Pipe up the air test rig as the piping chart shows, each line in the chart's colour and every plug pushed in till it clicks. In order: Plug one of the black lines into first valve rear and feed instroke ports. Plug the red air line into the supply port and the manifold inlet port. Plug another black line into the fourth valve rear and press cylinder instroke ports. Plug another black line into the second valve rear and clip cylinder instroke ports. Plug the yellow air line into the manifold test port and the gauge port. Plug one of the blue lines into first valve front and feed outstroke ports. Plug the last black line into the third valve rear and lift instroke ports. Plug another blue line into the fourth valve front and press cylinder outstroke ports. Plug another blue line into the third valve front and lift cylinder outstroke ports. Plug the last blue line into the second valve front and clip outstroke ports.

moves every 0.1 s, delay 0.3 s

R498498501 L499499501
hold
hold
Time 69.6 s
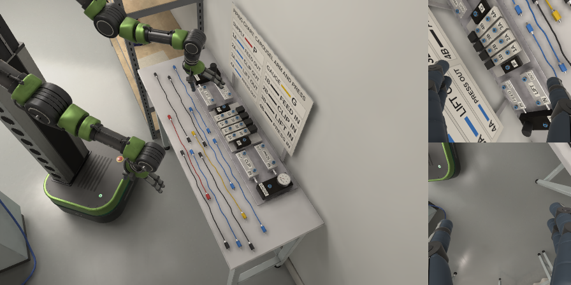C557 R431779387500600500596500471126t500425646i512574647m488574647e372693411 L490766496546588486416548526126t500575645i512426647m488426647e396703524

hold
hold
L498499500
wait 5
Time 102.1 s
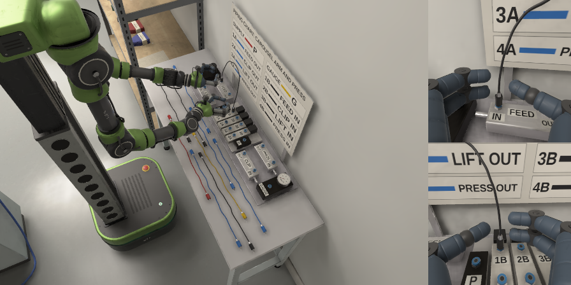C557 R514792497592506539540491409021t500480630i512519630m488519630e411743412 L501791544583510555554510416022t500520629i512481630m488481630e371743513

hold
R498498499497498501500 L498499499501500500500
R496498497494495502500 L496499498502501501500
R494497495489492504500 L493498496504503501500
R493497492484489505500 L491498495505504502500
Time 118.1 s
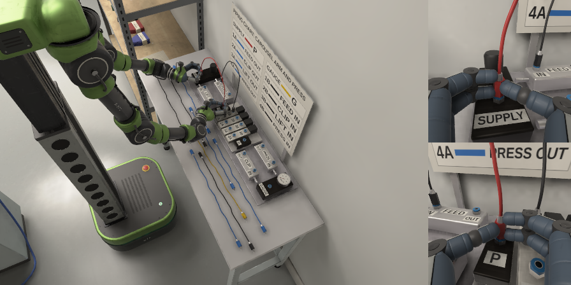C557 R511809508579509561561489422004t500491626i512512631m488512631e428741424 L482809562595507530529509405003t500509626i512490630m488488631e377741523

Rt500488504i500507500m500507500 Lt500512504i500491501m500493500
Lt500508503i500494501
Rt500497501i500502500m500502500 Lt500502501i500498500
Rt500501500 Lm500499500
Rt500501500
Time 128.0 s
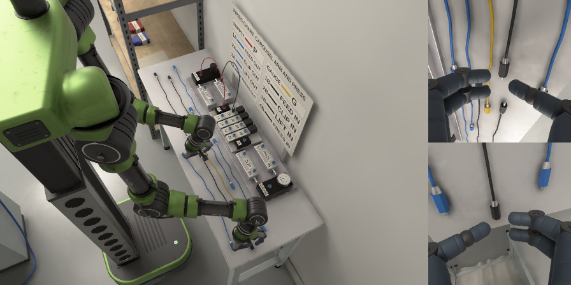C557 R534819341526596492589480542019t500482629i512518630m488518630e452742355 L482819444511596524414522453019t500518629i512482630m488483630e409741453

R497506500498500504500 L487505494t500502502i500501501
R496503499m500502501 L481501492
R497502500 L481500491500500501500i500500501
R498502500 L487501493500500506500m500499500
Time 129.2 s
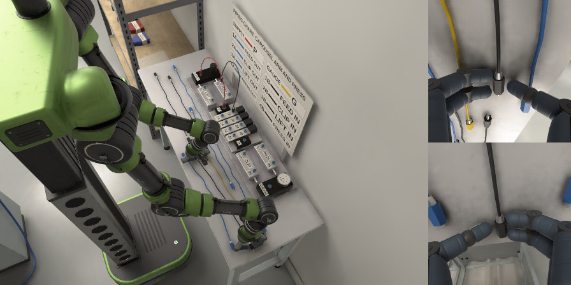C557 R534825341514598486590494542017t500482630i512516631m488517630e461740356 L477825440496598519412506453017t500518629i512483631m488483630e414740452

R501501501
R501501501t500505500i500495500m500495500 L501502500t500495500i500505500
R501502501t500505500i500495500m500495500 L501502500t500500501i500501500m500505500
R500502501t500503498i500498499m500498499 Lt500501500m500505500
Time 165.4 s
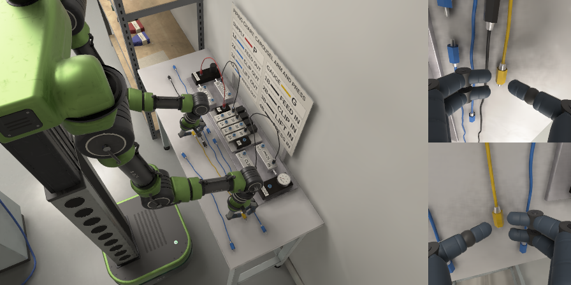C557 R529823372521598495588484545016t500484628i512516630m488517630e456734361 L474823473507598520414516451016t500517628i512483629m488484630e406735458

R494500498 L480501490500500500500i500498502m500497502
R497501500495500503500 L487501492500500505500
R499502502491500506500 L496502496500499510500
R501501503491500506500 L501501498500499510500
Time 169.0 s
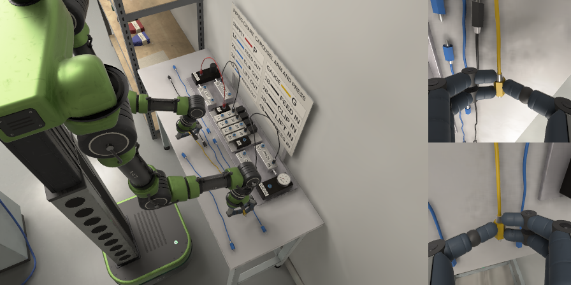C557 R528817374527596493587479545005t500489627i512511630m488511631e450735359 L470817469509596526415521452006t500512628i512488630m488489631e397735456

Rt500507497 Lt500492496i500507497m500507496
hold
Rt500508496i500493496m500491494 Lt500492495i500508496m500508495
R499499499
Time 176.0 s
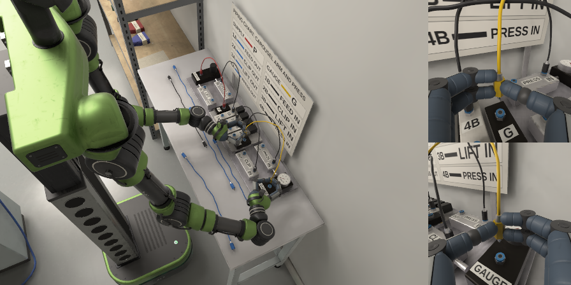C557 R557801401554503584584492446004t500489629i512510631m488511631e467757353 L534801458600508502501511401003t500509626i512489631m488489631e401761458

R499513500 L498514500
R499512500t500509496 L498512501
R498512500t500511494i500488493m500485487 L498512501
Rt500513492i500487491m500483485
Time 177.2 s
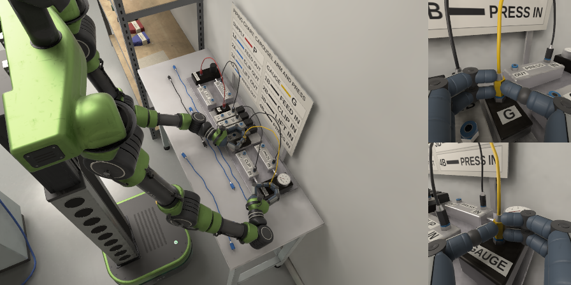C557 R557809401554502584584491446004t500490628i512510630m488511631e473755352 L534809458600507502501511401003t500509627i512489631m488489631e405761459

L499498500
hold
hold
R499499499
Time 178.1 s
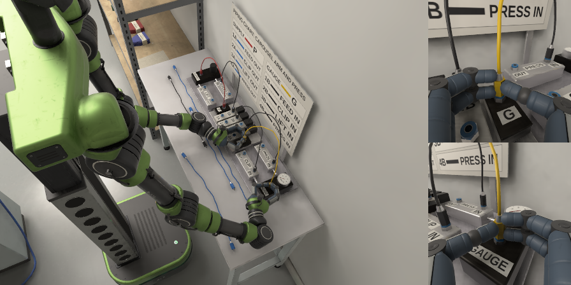C557 R557809401554503584584492446003t500490627i512510630m488511631e471756352 L534809458600508502501510401003t500509626i512489631m488489631e404761458

Rt500496500i500505500m500504500 L499500500t500511504i500492500m500492500
Rt500493501i500507500m500507500 Lt500509503i500494501
Rt500493501m500506499 Lt500503501i500498501
Rt500495501m500504499 Lm500499500
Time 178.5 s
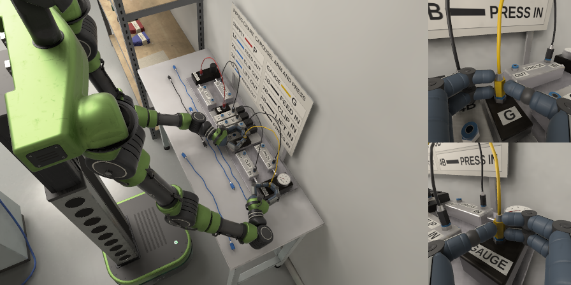C557 R557809400554503584584492446009t500487628i512513630m488513631e472756352 L534809458600508502501511401017t500517629i512484630m488484630e404761458

Rt500498501 Lt500498499
Lm500501500
hold
R499500500
R499499500 L498499500
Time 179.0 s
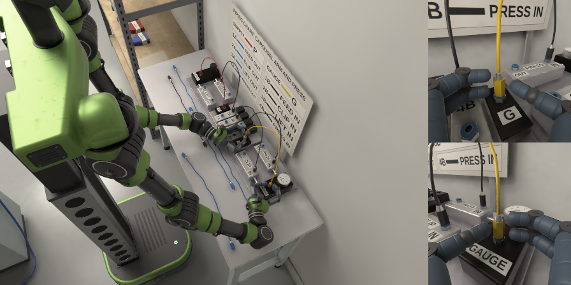C557 R557809401554503584584492446021t500481629i512518631m488519631e472756352 L534809458600508502501511401021t500519629i512482631m488482631e404761458

R498497499 L497497500
R496493496 L493493500
R492488490 L487488500
R486484482499500498500 L478483498501501502500
R480482474497500494500 L469481495503502505500
R476483466492499488500 L464482487507505510500
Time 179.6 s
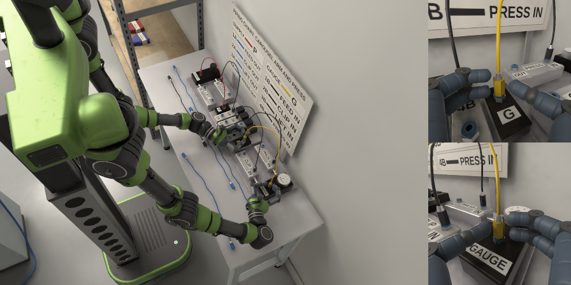C557 R557808400554503584584492446021t500481629i512518631m488519631e469756352 L533808458600508502501511401021t500519629i512482631m488482631e401761458

R475486459487498482500 L463484479512507516500
R476490450483498478500 L464489469515509521500
R478495441480499477500 L465493462518510524500
R482499433479501478500 L467497456518510525500
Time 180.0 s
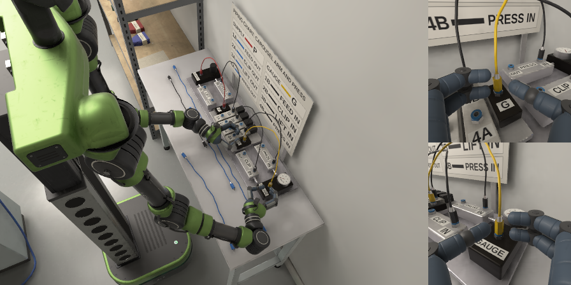C557 R551803391554503584583483447021t500481629i512518631m488519631e459759351 L524803455599515499497515401021t500519629i512482631m488482631e388762455

R485502426478503481500 L469500453518509524500
R488505423478504484500 L471503451517508523500
R490507421478505488500 L473505450516508522500
R492508421477506492500 L475507450515508521500
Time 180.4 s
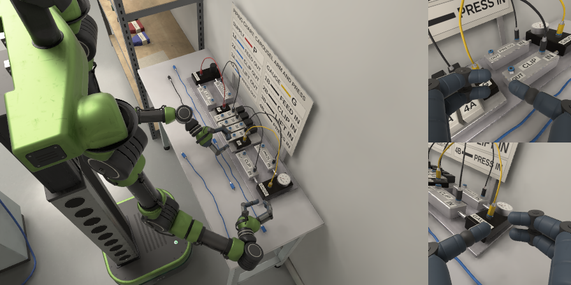C557 R545801372555508583576453455021t500481629i512518631m488519631e452761350 L513801442591540494480530407021t500519629i512482631m488482631e380761455

R494508420476506496500 L477508449515508521500
R496509420475507499500 L478509449514508521500
R497509421474507502500 L479509449514509521500
R498510422472507505500 L480511449514509521500
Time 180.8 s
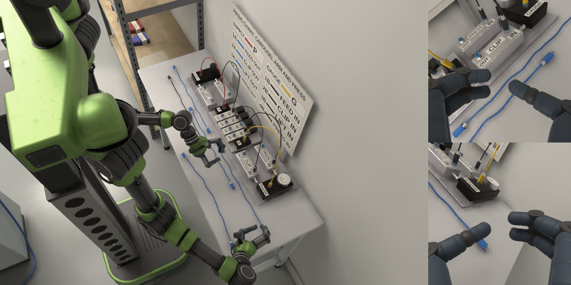C557 R542804347561520577566434465021t500481629i512518631m488519631e451760346 L504804426578562495464539416021t500519629i512482631m488482631e383761457

R499510423471506508500 L481511450515509521500
R501510427469506511500 L482511453515508520500
R501509432468505513500 L484510456515508520500
R502509440467504515500 L486510461514508520500
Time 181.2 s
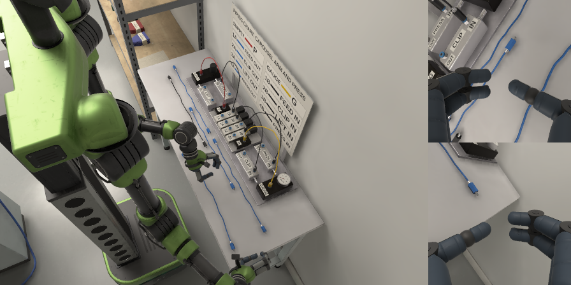C557 R541808322565541563566427480021t500481629i512518631m488519631e454759341 L498807410562579500447542426021t500519629i512482631m488482631e394762455

R502508447467503516500 L488510465513508520500
R503508456467502518500 L490509470513508519500
R503506464467501518500 L492508475512507518500
R503505473468499519500 L494507480512507517500
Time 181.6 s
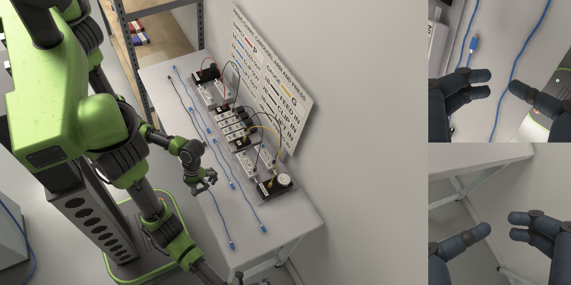C557 R541812300560568541575434501021t500481629i512518631m488519631e459757336 L492812396544589510432540439021t500519629i512482631m488482631e408760445

R503505480469498518500 L495506485511506517500
R503503487473498516500 L496505490510506515500
R502502492479499513500 L497503494508504511500
R501500496486499509500 L498501497505503507500
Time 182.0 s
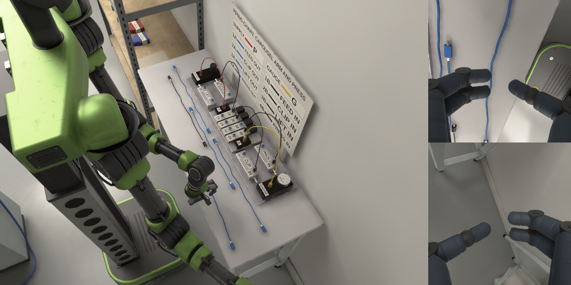C557 R542815288544589513586454520021t500481629i512518631m488519631e464756337 L490815388527594520420533450021t500519629i512482631m488482631e420755435

hold
L499499500501501502500
L499499500
R499499501
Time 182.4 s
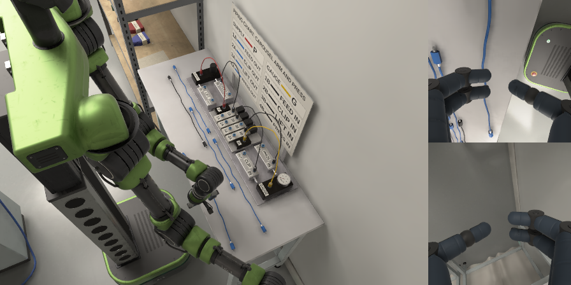C557 R543816284531595493591472530021t500481629i512518631m488519631e467756338 L489816386516595527414527456021t500519629i512482631m488482631e426752430

hold
hold
hold
L499500501
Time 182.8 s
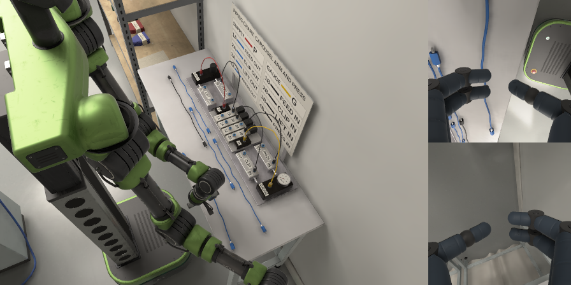C557 R543816284530595492591474531021t500481629i512518631m488519631e467756339 L489816386515595527414526457021t500519629i512482631m488482631e426751430

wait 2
B500503500
B500512500
B500525500
B500538500
B500549501
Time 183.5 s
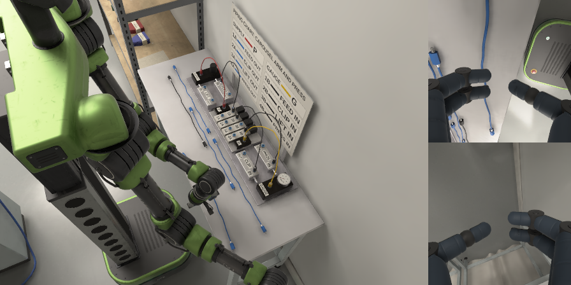C557 R542817285530595492591473531021t500481629i512518631m488519631e466756340 L489816387515595528414526457021t500519629i512482631m488482631e426751432

B500558501
B500563501
B500565501
B500565501
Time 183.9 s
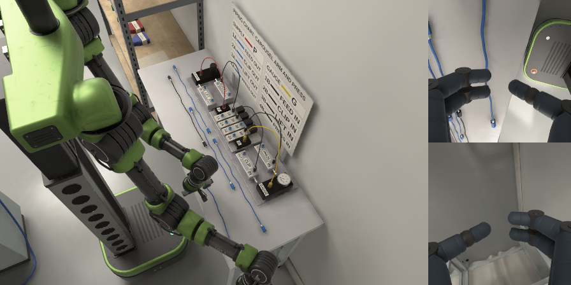C557 R534816304530595492591473531021t500481629i512518631m488519631e458756358 L480816406515595527414526457021t500519629i512482631m488482631e417752450

B500562501
B500555501
B500546501
L500500499 B500536500
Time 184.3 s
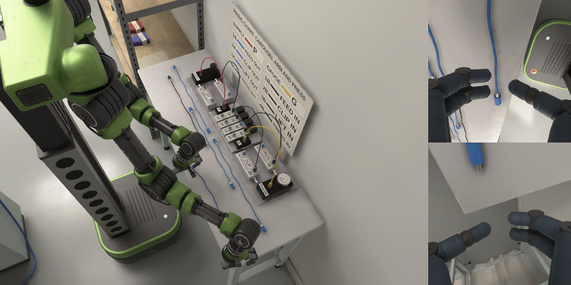C557 R523816328530595492591473531021t500481629i512518631m488519631e447756382 L469816430515595527414526456021t500519629i512482631m488482631e406751473

B500523500
B500510500
hold
hold
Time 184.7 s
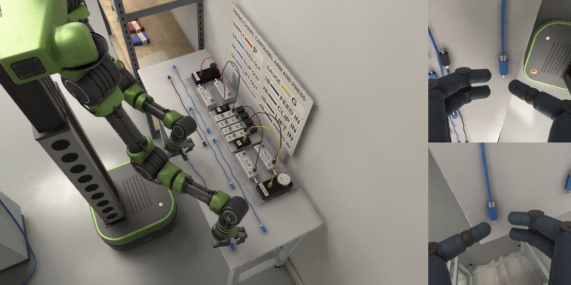C557 R516815343531595492591473532021t500481629i512518631m488519631e441756397 L462816445515595527414526456021t500519629i512482631m488482631e399751488

hold
hold
hold
hold
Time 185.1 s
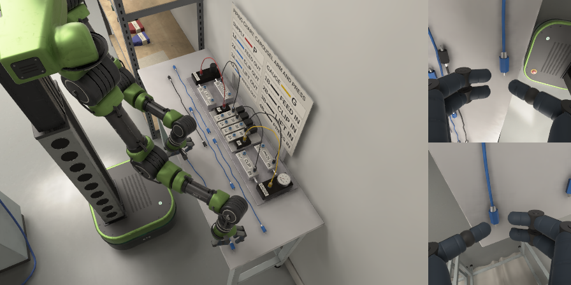C557 R516817342530595492591473531021t500481629i512518631m488519631e440756397 L462816444515595528414526456021t500519629i512482631m488482631e399751488

hold
hold
hold
hold
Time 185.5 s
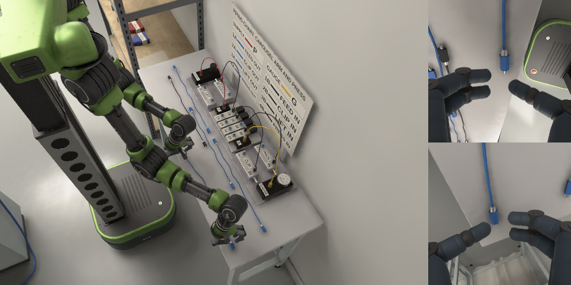C557 R516816343530595492591473532021t500481629i512518631m488519631e440756397 L462816445515595527414526456021t500519629i512482631m488482631e399751488

hold
hold
hold
R500505499498500504500t500501500i500499500m500499500 L502506498498495504500t500499499i500502499m500501499
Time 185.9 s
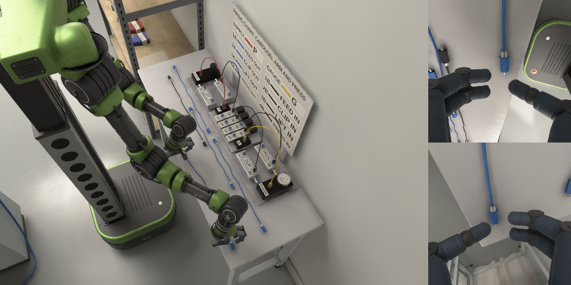C557 R516816343530595492591473531021t500481629i512518631m488519631e440756397 L462816445515595528414526456021t500519629i512482631m488482631e399751488

R501512497496501509500t500505497i500496498m500496498 L505513495495489508500t500495498i500504498m500504499
R501516496495501512500t500502499i500498499m500498499 L507517494493486511500t500498499i500502499m500501499
R501517496495501513500t500506497i500496498m500496498 L507517495493487512500t500495498i500504499m500504499
R500514498495500511500t500500501i500500501m500500501 L504514497494491510500t500501502i500499501m500500501
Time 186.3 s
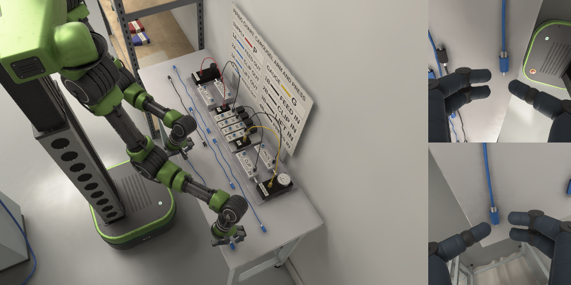C557 R516818343527596490592477532019t500482629i512517630m488518630e442755397 L462818444511596527415523452018t500518629i512483630m488483630e401750488

R498511499496500509500t500498502i500501501 L500511499495495508500i500499501
R497507500 L498509500496498505500
R497505500499500503500 L497507500
R498503500 Lm500499500
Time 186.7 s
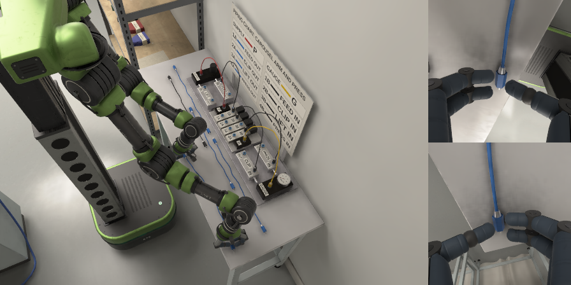C557 R516823342514598485594491532014t500485628i512515630m488516630e449752395 L464823443496598521419509441015t500516629i512484630m488484630e409746486

hold
R499501500 L499501500
L499500500
hold
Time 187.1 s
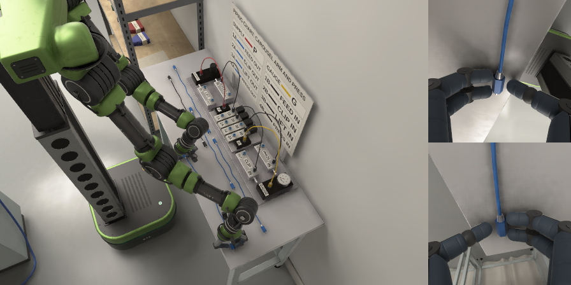C557 R516825341512598484595494532017t500482629i512516630m488516630e450751394 L464825443494598519420506441016t500517630i512484630m488484631e410745486

hold
R499500501t500504500i500496500m500496500 L499500501t500496500i500504500m500504500
R500500501t500505500m500495500 L500501501t500495500i500505500m500505500
R501501501t500505500i500495500 L500502501t500495500m500505500
R501501501t500505500i500495500m500495500 L501502501t500495500i500505500m500505500
Rt500501500i500495500m500498500 Lt500497498i500502499m500502499
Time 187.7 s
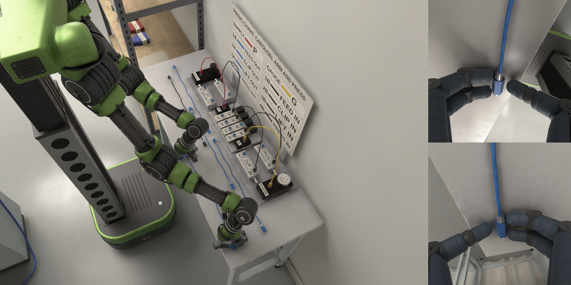C557 R516825341512598484595494532014t500484630i512515630m488515631e450751394 L464825442494598518420506441014t500516630i512485631m488485631e410745486

Rt500503498i500498499m500497499 Lt500497498m500503498
R500499501500500499500t500510493i500493496m500492495 L499500501501500499500i500502498
R499496501501500498500t500517488i500489493m500487492 L500497501501500498500
R498487502502500494500t500517487i500487492m500486491 L500488499504500495500m500502499
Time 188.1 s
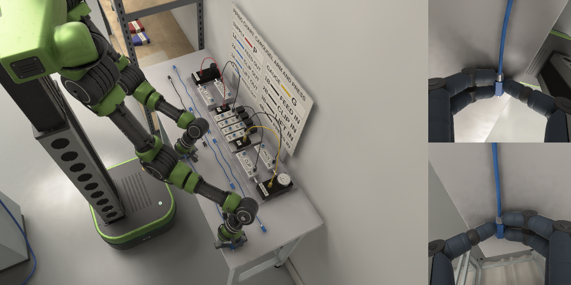C557 R516825341512598484595494532007t500487630i512511631m488512631e451751394 L464825442494598518419506441007t500512629i512488631m488488631e411744485

R497479503503500490500t500516488 L500479498506500491500
R496474504504500488500t500514490i500486491 L499474497507500490500t500497499i500503499
R496475504504500489500m500485491 L499476497506500490500t500496498m500503498
R497482503 L499483498i500504498
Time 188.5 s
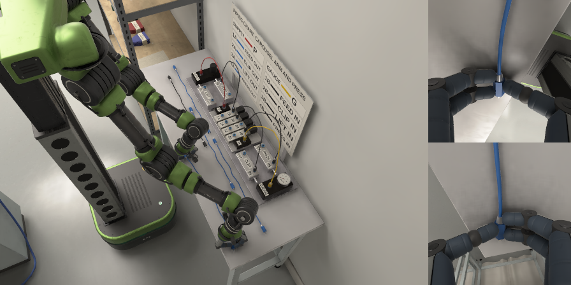C557 R517824342515598486594490532003t500491626i512511630m488512631e448752395 L465824442497598520420509441007t500512629i512488630m488488630e409746486

L500491499t500495498m500504498
L500496500501500499500t500495497i500505498
L500499501t500494497m500505498
Li500506497
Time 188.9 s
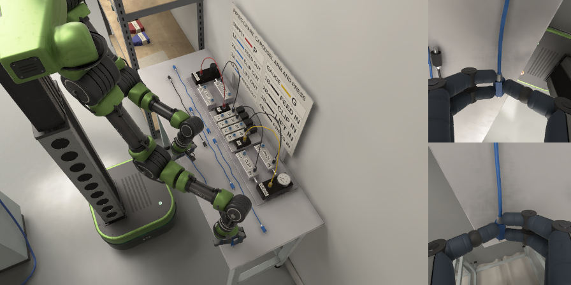C557 R516817343525596489593479531003t500491626i512511630m488512631e443755397 L465817441506596526421521442007t500512629i512488630m488488630e405748486

Lt500494497m500506497
R498499500500500499500
R498498500 Lt500493496i500507496m500507496
R498496502503500497500 L499496502500500498500
